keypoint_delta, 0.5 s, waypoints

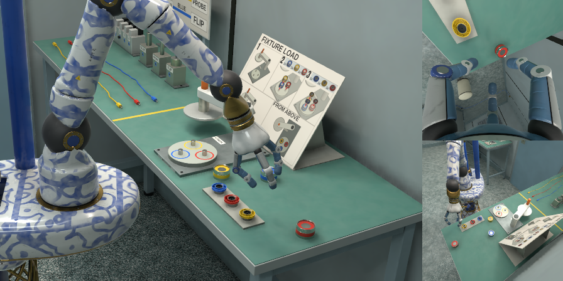R 171 830 1454, 44 89 -9, 86 -45 -23, 59, tips 0 -38 146, 32 19 146, -32 18 146. Base. Camera 973, 2 45 89, 100 -4 0

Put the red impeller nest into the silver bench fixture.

R550540489525492549475508455t500499500i500500500m500500500 B500500500
